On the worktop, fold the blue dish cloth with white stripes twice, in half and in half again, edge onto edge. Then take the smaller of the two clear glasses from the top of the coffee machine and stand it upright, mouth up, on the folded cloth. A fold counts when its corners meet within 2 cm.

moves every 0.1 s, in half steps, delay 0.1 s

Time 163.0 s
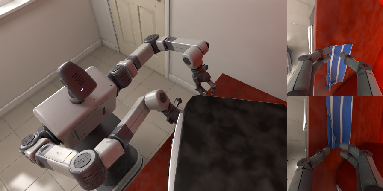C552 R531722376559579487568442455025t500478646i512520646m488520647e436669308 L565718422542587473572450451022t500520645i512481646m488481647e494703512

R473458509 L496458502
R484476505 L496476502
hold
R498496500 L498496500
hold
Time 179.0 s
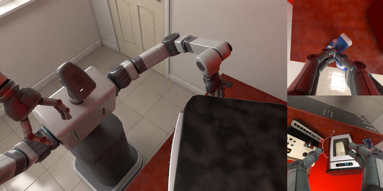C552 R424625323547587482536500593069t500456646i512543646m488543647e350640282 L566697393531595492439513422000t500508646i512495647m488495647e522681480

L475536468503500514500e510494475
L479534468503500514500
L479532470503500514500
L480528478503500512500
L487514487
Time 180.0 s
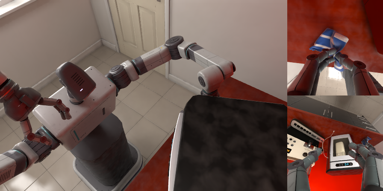C552 R424626324547586482536500593069t500456646i512543646m488543647e350640282 L559709384517598496438508422000t500508646i512495647m488495647e525681472

L500498500
L502498500
L500498500
hold
hold
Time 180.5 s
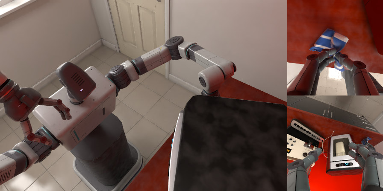C552 R424626323547587482536500593069t500456646i512543646m488543647e350640282 L560709384517598496438508422000t500508646i512495647m488495647e525681472

L500492502
L509474513498490500500
L520452526496480498500
L527440536494474499500
L530436539494472499500
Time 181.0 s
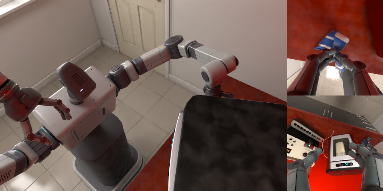C552 R424626323547587482536500593069t500456646i512543646m488543647e350640282 L563703387518598496446506416000t500508646i512495647m488495647e525680473

L530438541494470497500
L530438541494470497500
L530448539493474495500
L528458538493476493500
L526462540491476491500
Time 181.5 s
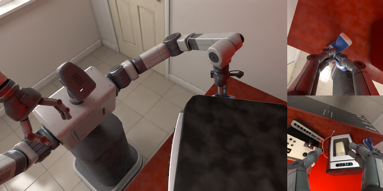C552 R424626324547587482536500593069t500456646i512543646m488543647e350640282 L572688398522597494469502405000t500508646i512495647m488495647e523678475

L526462542491478491500
L526464540493480493500
L521470530495482492500
L512480517497488494500
hold
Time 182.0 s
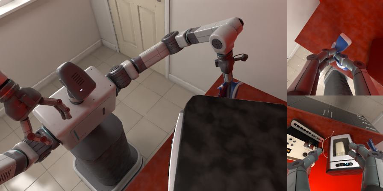C552 R424626324547587482536500593069t500456646i512543646m488543647e350640282 L579680408530595493487497401000t500508646i512495647m488495647e522677479

hold
hold
L496496500
Le498496500
L494496501
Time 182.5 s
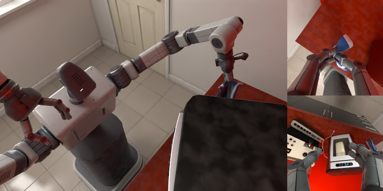C552 R424626324547587482536500593069t500456646i512543646m488543647e350640282 L579680408530595493487497401000t500508646i512495647m488495647e521677479

hold
hold
hold
hold
hold
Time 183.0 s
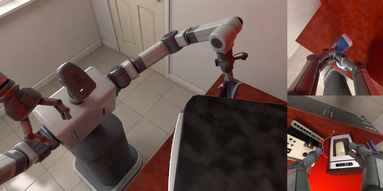C552 R424626324547587482536500593069t500456646i512543646m488543647e350640282 L579680408530595493487497401000t500508646i512495647m488495647e521676479

hold
hold
hold
hold
hold
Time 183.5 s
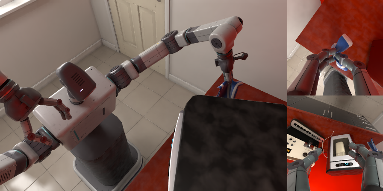C552 R424626324547587482536500593069t500456646i512543646m488543647e350640282 L579680408530595493487497401000t500508646i512495647m488495647e521676479

hold
hold
hold
hold
hold
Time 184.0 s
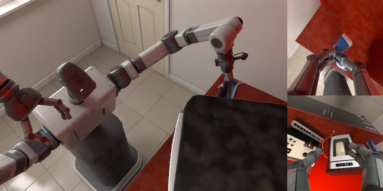C552 R424626324547587482536500593069t500456646i512543646m488543647e350640282 L579680408530595493487497401000t500508646i512495647m488495647e521676479

hold
hold
hold
hold
hold
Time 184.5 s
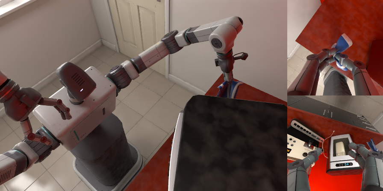C552 R424626324547587482536500593069t500456646i512543646m488543647e350640282 L579680408530595493487497401000t500508646i512495647m488495647e521676479

hold
hold
hold
hold
hold
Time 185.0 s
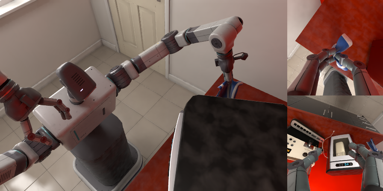C552 R424626324547587482536500593069t500456646i512543646m488543647e350640282 L579680408530595493487497401000t500508646i512495647m488495647e521676479

hold
hold
hold
hold
hold
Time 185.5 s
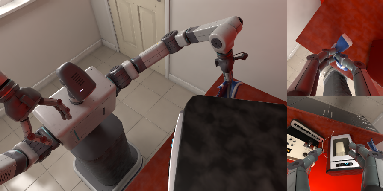C552 R424626324547587482536500593069t500456646i512543646m488543647e350640282 L579680408530595493487497401000t500508646i512495647m488495647e521676479

hold
hold
hold
hold
hold
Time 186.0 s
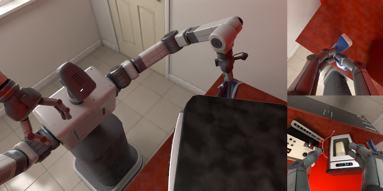C552 R424626324547587482536500593069t500456646i512543646m488543647e350640282 L579680408530595493487497401000t500508646i512495647m488495647e521676479

hold
hold
hold
hold
hold
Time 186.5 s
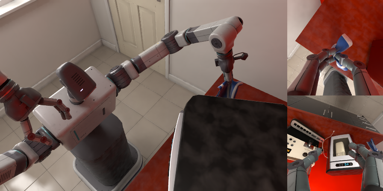C552 R424626324547587482536500593069t500456646i512543646m488543647e350640282 L579680408530595493487497401000t500508646i512495647m488495647e521676479

hold
L498496500498500502500
L498494504489504507500
L501494508479510512500
L505496512470516519500
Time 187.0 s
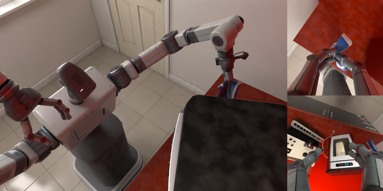C552 R424626323547587482536500593069t500456646i512543646m488543647e350640282 L579680408527596488485491401000t500508646i512495647m488495647e521677480

L505498512464520525500
L507496513460522528500
L507496513458522528500
L507498513456522528500
L507498513458522526500
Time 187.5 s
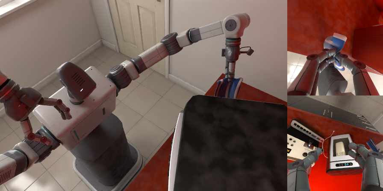C552 R424626324547587482536500593069t500456646i512543646m488543647e350640282 L581680411499588453475454415000t500508646i512495646m488495647e520683483

L507496511460522526500
L507498509464520523500
L503498506472514519500
L500498504481510514500
L498496502491506507500
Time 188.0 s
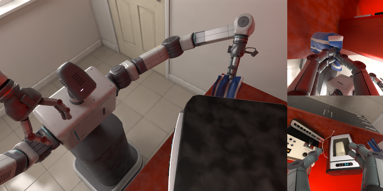C552 R424626324547587482536500593069t500456646i512543646m488543647e350640282 L583679413473567431475426438000t500508646i512495646m488495646e522687482

L496496500
hold
hold
hold
hold
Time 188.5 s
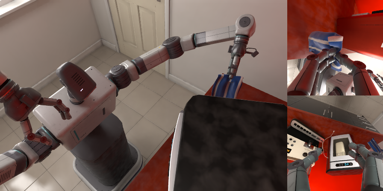C552 R424626324547586482536500593069t500456646i512543646m488543647e350640282 L583679413470564430475424440000t500508646i512495646m488495646e522688481

hold
hold
hold
hold
hold
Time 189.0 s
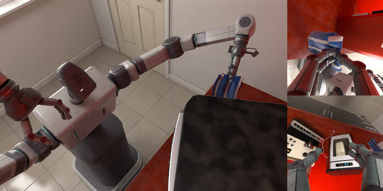C552 R424626324547587482536500593069t500456646i512543646m488543647e350640282 L583679413470565430475424440000t500508646i512495646m488495646e522688481

L491510489
L484524477500502500500
L480532474500504500500e495508512
L480528474
L482526474498502500500
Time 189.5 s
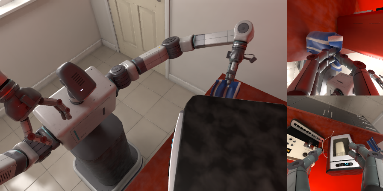C552 R424626324547587482536500593069t500456646i512543646m488543647e350640282 L580685409469565430474424441000t500508646i512495646m488495646e521689484

L483528471500504500500
L485526469502504498500
L483524465504502498500
L479522464506500497500
L477524464508500495500
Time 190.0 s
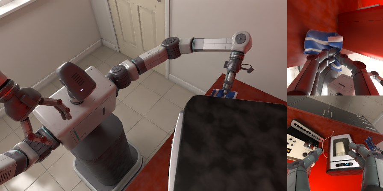C552 R424626324547587482536500593069t500456646i512543646m488543647e350640282 L576693400468566432472425440000t500508646i512495646m488495646e521691485

L477524464508502495500
L477526466506502497500
L479528468508502495500
L479530468511500493500
L479528468515502493500
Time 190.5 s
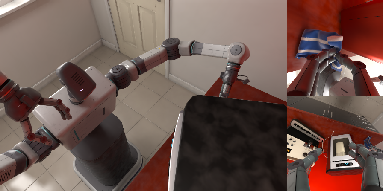C552 R424626324547587482536500593069t500456646i512543646m488543647e350640282 L571701391470572438468431435000t500508646i512495646m488495646e521692485

L481530470515502493500
L483528469515502493500
L485524473515502493500
L491510485
L493500495
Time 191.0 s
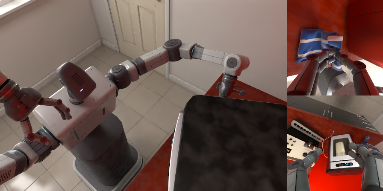C552 R424626323547587482536500593069t500456646i512543646m488543647e350640282 L568709384474582449463442427000t500508646i512495646m488495646e523692481

hold
hold
hold
L495470494496498502500
L491444489490498505500e505484489
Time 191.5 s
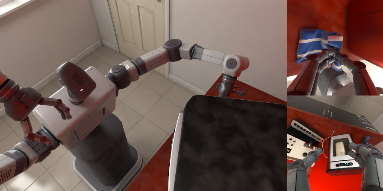C552 R424626324547587482536500593069t500456646i512543646m488543647e350640282 L567709384474582448463442427000t500508646i512495646m488495646e523692481

L489430485486498505500
L489430485484498505500
L491430491485500507500
L496430502485500507500
L508440523487498507500
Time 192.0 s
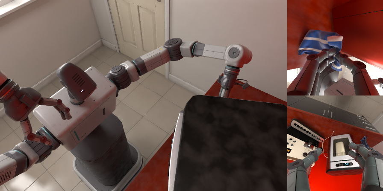C552 R424626324547586482536500593069t500456646i512543646m488543647e350641282 L566691381470573438468432435000t500508646i512495646m488495646e524689479

L518452543488498505500
L521466554488500505500
L523474558490500505500
L525480558494502503500
L525486556
